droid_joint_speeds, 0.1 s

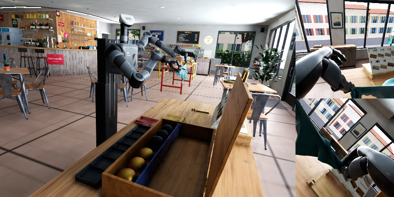R joints 48 23 -59 124 -7 -95 60, 516 66 328, 50 0 -87, 84 25 48, 0, tips 19 47 120, 25 60 125, 6 55 124, -13 51 121. L joints 18 128 -46 109 40 29 109, 559 413 404, 33 -60 -73, -94 -13 -32, 70, tips 17 -3 123, 28 -90 124, 6 -90 124, -16 -90 121. Torso joints 681. Base. Camera 848 -1445 495, -34 90 -26, 93 37 6

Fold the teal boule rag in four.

[0.00, 0.00, 0.00, 0.01, 0.00, 0.00, 0.00, 1.00, 0.000, 0.000, 0.000, 0.000, 0.000, 0.000, 0.000, 0.000, 0.000, 0.000, 0.000, 0.000, -0.03, 0.01, 0.01, -0.05, -0.01, 0.06, 0.08, 0.28, 0.000, 0.000, 0.000, 0.000, 0.000, 0.000, 0.000, 0.000, 0.000, 0.000, 0.000, 0.000, 0.000, 0.000, 0.000, 0.00]
